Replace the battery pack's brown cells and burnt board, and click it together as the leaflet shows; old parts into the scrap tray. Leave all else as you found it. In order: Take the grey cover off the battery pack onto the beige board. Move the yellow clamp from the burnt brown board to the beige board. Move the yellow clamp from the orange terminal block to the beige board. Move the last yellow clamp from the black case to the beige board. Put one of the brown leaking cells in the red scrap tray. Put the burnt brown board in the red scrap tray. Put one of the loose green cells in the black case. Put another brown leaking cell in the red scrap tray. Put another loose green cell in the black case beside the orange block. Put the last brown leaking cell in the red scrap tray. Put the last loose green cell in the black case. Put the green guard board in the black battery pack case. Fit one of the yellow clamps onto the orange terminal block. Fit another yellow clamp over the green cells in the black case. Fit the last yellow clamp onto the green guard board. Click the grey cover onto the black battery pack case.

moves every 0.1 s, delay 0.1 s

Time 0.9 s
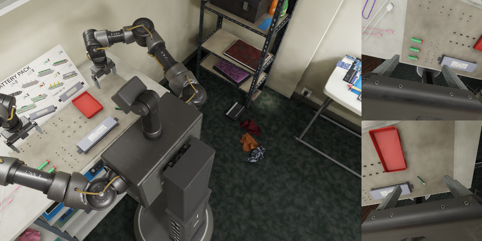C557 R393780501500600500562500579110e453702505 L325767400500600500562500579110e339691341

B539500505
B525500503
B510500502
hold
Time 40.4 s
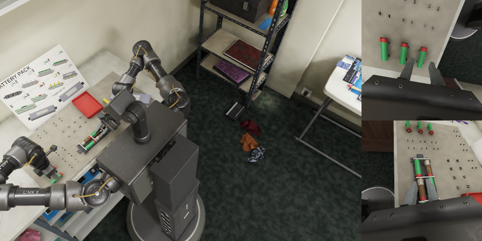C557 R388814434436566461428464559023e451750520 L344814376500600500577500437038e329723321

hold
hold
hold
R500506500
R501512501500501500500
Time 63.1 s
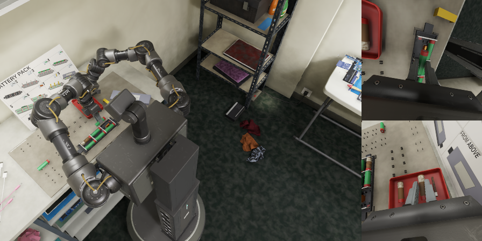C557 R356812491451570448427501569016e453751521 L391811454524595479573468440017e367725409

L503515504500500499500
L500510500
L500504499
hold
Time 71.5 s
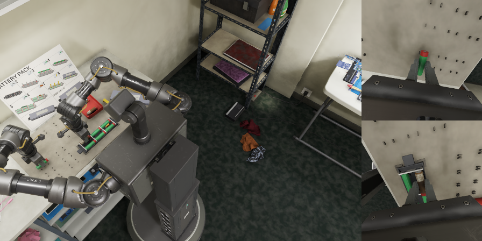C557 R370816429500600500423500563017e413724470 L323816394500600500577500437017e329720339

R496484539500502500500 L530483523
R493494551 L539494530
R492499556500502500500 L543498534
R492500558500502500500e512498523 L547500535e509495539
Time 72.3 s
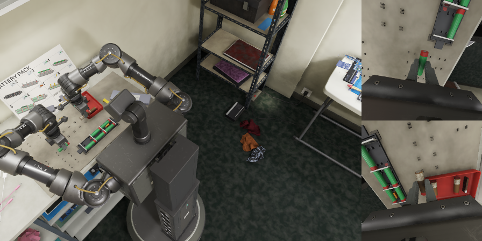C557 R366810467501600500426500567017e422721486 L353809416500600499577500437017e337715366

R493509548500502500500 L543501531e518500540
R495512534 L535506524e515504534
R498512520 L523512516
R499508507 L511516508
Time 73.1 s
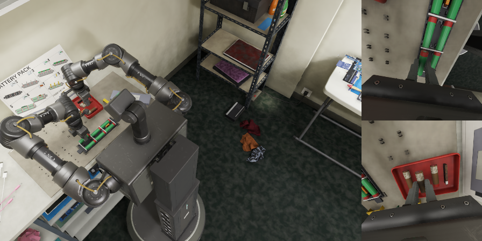C557 R363815485501600500427500569017e422726489 L370816429500600499577499437017e343720381

hold
hold
hold
hold
R500504500 L501504499
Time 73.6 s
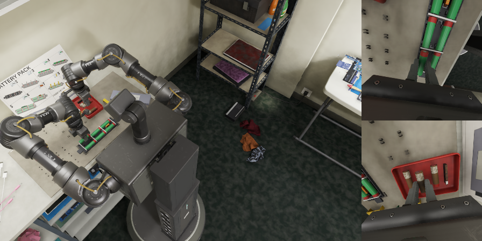C557 R363815485501600500427500569017e422726489 L371816429500600499577500437017e343720381

R501509500 L501508499
R501515500 L501511499
R501517500500500501500 L500511500
R500515500 L500511500
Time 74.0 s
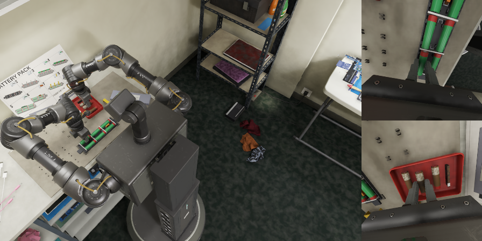C557 R364820485501600500427500569017e422729490 L371820429500600499577499437017e342723382

R501510500 L500510500
L500506500
L500502500501500500500
hold
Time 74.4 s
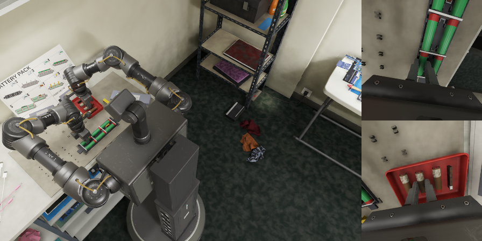C557 R364822485500600501427499569017e422730491 L371822429500600500577500437017e342724383

hold
R500503500500500499515 L500502500500500500514
R500503500500500499506 L500502500500500500505
hold
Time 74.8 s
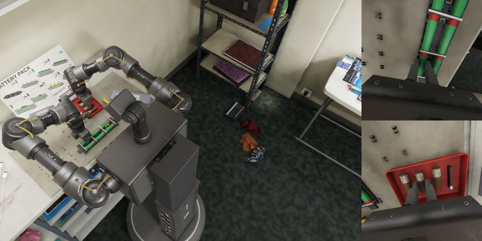C557 R364822485500600501427500569024e422731491 L371823429500600500577500436031e342725383

hold
hold
hold
R500499500
hold
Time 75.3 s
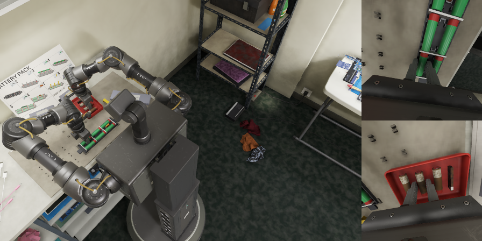C557 R364822485501600501427500569023e422731490 L371823429500600500577500437022e342725383

hold
R500493500 L500493500
R501485500 L499485499500500500540
R503474500500502501500 L498472497500500500540
R507470499500504500505 L496466492500500500540e502472483
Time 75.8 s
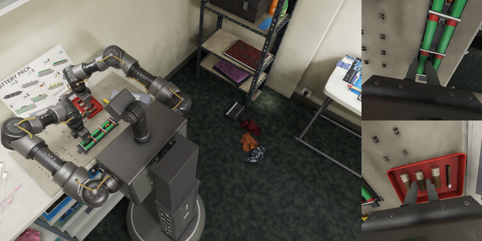C557 R364818486500600501428500569023e423728491 L370818428500600500577500437029e342721381

R515473499500509500500 L489469480500500500540
R523483498500514500500 L481480467500500500540
R529492498499518500500 L474489457500500500540
R531497498499520500500e523495524 L471494454500500500528
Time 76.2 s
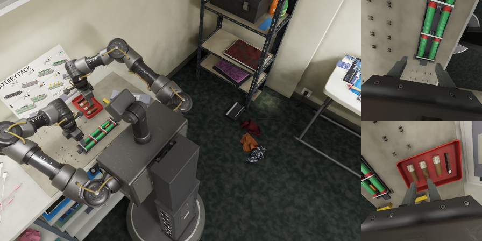C557 R372810485500600501441499580028e430722497 L364808417500600500577501436087e338714367

R532500498499520500500 L471495454
R532500498500520500500e523493519 L475495457
R533500498500520500500e522491516 L481497467
R533500499500521499500e522492515 L487498478
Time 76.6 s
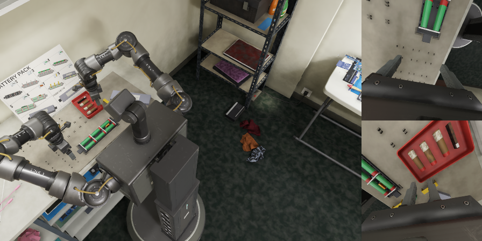C557 R384810484499600501465499594028e439720505 L354807401500600501577501436100e333714348

R533500499499521499500 L494499489
R532500499499520500500
R532500499499520500500
R532501498500519500500
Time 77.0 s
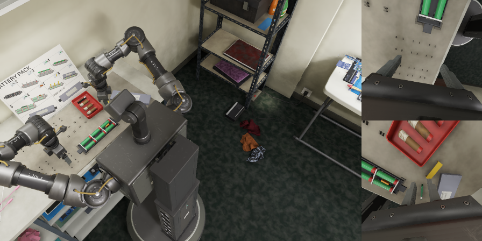C557 R397810483499600500492500600028e448720511 L352806398500600500577500436100e332714345

R532504497500518499500 L500500500
R530508498500516499500
R523511499499511499500
R515511500499506500500
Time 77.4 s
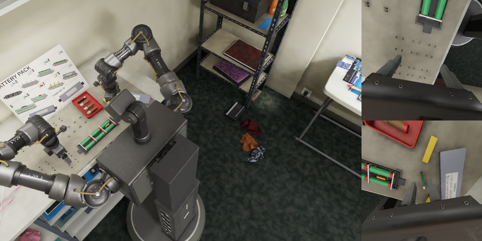C557 R408812482500600500513500599028e455722516 L352806398500600500577500436100e332714345

R507508499
R503503499
hold
hold
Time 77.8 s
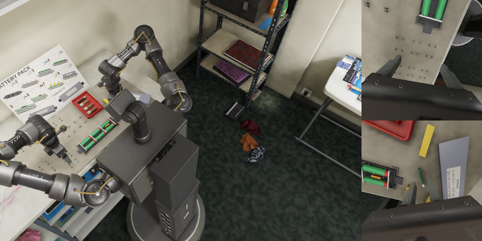C557 R410814482500600500515500599028e456724517 L352807398500600500577500436100e332714345

hold
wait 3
R500508500501500500500e496500498
R500515500e493506498
R500519500
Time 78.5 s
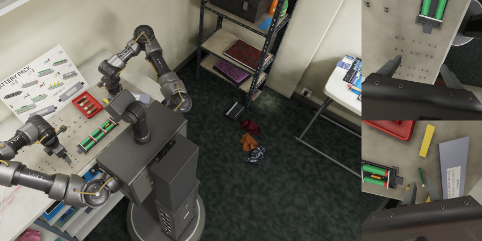C557 R410816482500600500515500599028e454724517 L352806398500600500577501436100e332714345

R499517500500499500500
R500512500
hold
hold
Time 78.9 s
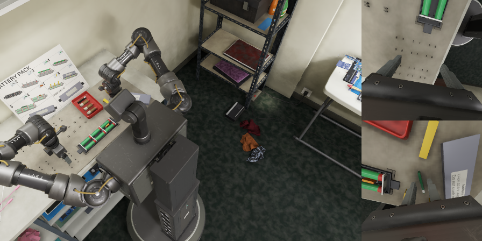C557 R410822482500600500514500599028e453728517 L352807399500600500577500436100e332714345

R500499500500500500472
hold
hold
hold
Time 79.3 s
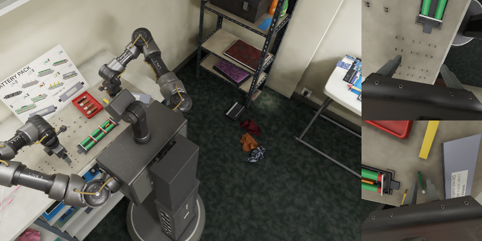C557 R410822482500600500514500599009e453728517 L352807398500600500577500436100e332714345

hold
hold
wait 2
R501494500
R500486499
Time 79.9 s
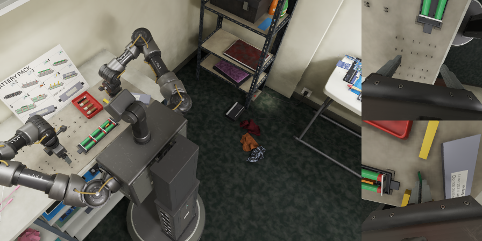C557 R410822482500600500514500599004e453727517 L352807398500600500577500436100e332714345

R499476497500499500500
R497471493500496500500
R492476486500491500500
R488484479500486500500
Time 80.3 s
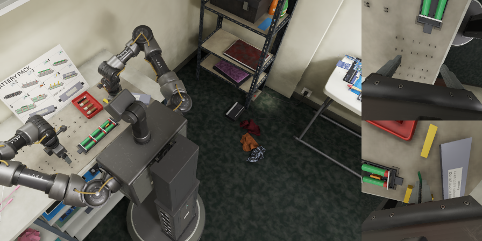C557 R409812481500600500511500599004e453721515 L352806398500600500577500436100e332714345

R485493473500482499500
R484498471500481500500e475493480
R483500470500480500500
R484500471500480500500
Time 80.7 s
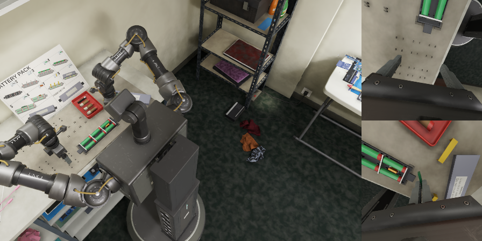C557 R403810470500600501487499599004e444718508 L352807398500600500577500436100e332714345

R484500471500480500500
R484500471500480500500
R484500471499480500500
R484500471499481500500
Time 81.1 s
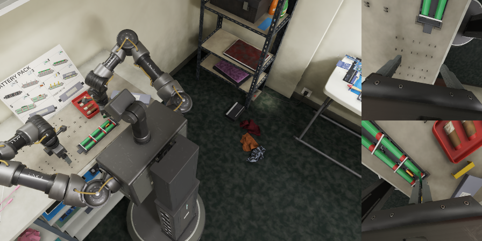C557 R397810459500600501460499592004e434718499 L352807398500600500577500436100e332714345

R484500471500481501500
R484500471500480501500e480496473
R484500471500480501500
R484500472500481500500
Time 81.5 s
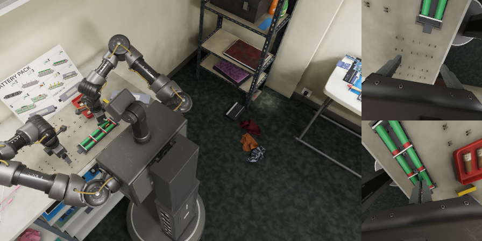C557 R390810448500600500437500578004e426717490 L352806398500600500577500436100e332714345

R487504476500484500500
R490509482500488500500
R495513491
R498514496
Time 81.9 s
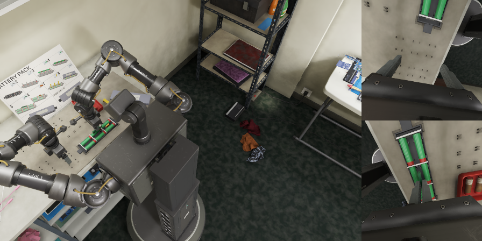C557 R385812439500600501423500564004e421719483 L352807398500600500577500436100e332714345

R500510500
R500505500500499500500
hold
hold
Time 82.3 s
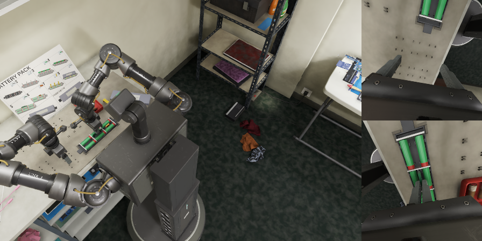C557 R385815439500600500422500563004e420721483 L352807398500600500577500436100e332714345

hold
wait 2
R501501500501501502500
R501503500502501504500
R501506500
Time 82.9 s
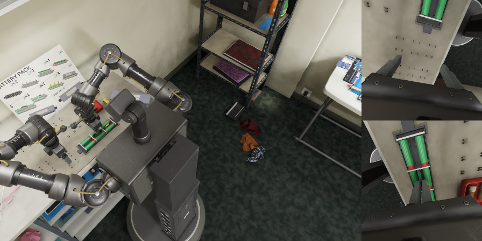C557 R385816439498600501423498563004e420721483 L352807398500600500577500436100e332714345

R501509500501500502500
R500510500
R500510500
R500506500
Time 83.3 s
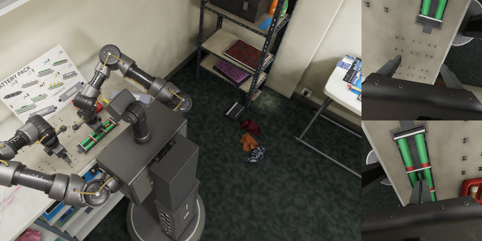C557 R385819439496600503423495564004e419723483 L352807398500600500577500436100e332714345

hold
hold
R501500500500500500514
R501500500500500500506
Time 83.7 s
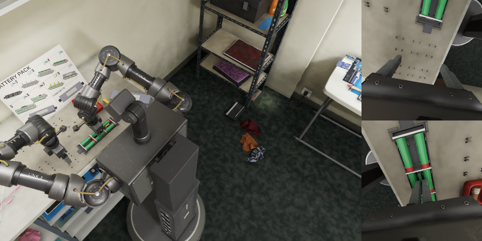C557 R385820439496600503423495564004e419724483 L352807398500600500577500436100e332714345

hold
hold
hold
R500502500
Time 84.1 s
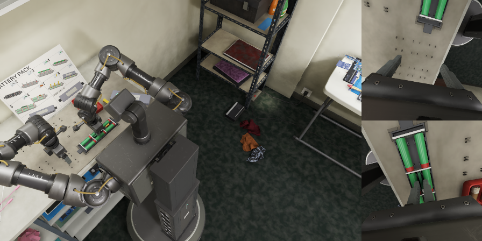C557 R385820439496600503423495564010e419723483 L352807398500600500577500436100e332714345

hold
hold
hold
R501494500
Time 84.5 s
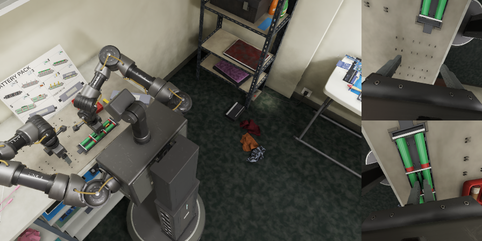C557 R385820439496600503423495564010e419724483 L352807398500600500577500436100e332714345

R501486501500500500540
R505476505500500500540e511479504
R513472510500500500540
R525478521499500500540
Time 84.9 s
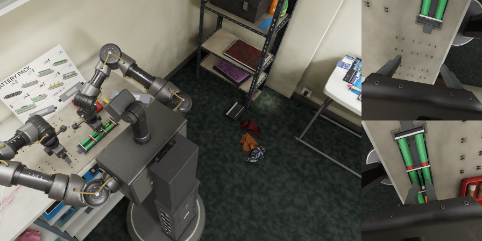C557 R386814440496600503423495563033e423717484 L352807398500600500577500436100e332714345

R536489531499500499533
R543498537499500498500
R545500539e537496539
R545500538499500498500e541497538
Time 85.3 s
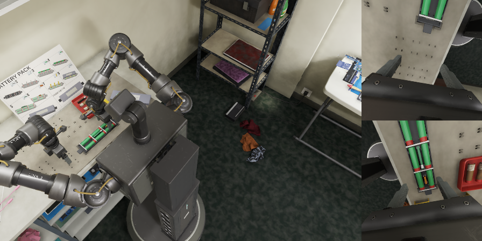C557 R401809452497600501423497564073e436715499 L352807399500600500577500436100e332714345

R545500538e545498537
R546500539499500498500
R546501539
R544503537500500498500
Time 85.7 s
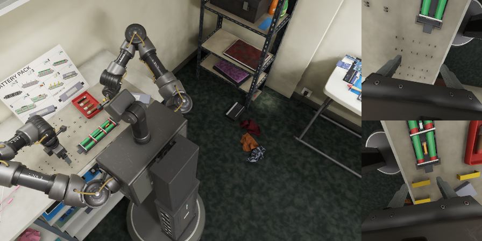C557 R418809467498600500423498564073e455715513 L352807398500600500577500436100e332714345

R540507533500500498500
R528510524
R517512514
R507509506
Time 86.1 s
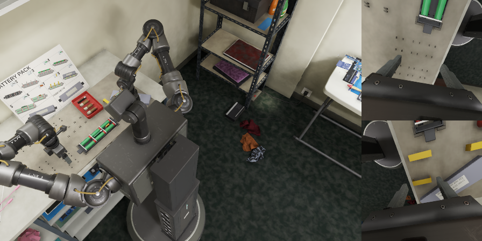C557 R432812478499600500423500563073e469720522 L352806399500600500577501436100e332714345

hold
hold
hold
hold
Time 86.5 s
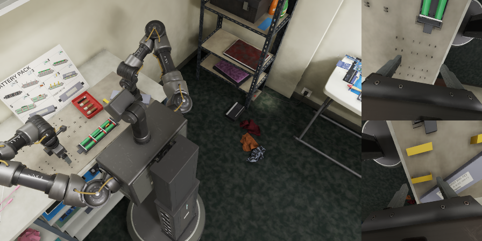C557 R433814479500600500423500563073e469721522 L352807398500600500577500436100e332714345

R499504500
R499510500e494504499
R499516500
R500518500
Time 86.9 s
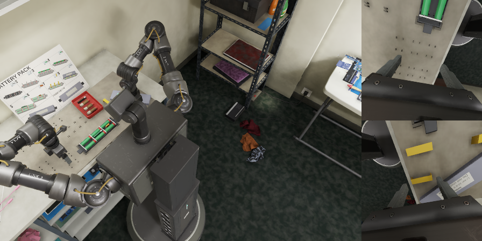C557 R433816479500600500423500564073e467722522 L352806398500600500577501436100e332714345

R500516500
R500513500
R500507500
hold
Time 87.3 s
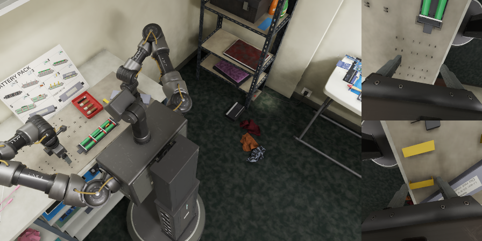C557 R433822479500600500423500563073e466726523 L352807399500600500577500436100e332714345

hold
R500500500500500500476
hold
hold
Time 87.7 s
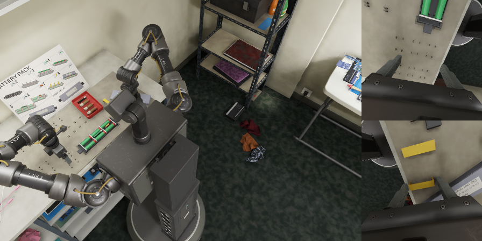C557 R433823479500600500423500563059e466727523 L352807398500600500577500436100e332714345

hold
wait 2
R500493500
R500485499
R498474498
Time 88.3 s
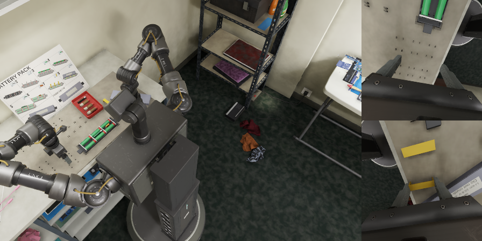C557 R433821479500600500423500563059e466725523 L352807399500600500577500436100e332714345

R495468495
R484472489
R474482481
R463492473e459488476
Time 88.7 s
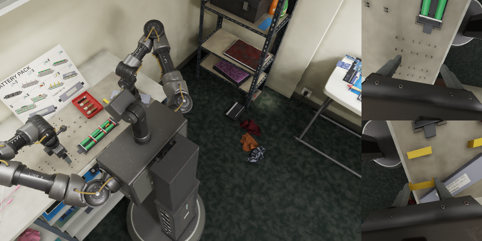C557 R429811476500600500423500564059e463717518 L352806398499600500577501436100e332714345

R458498469e453493472
R455500468e453497470
R456501468e456501469
R457500469
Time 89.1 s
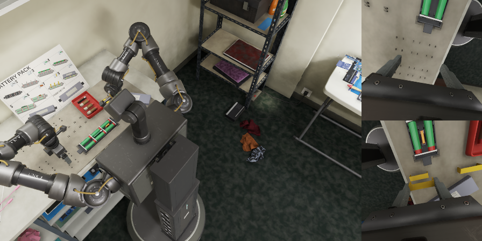C557 R413809465501600500423500564059e445715507 L352807398500600500577500436100e332714345

R459501470
R467505475
R478510483
R489514492
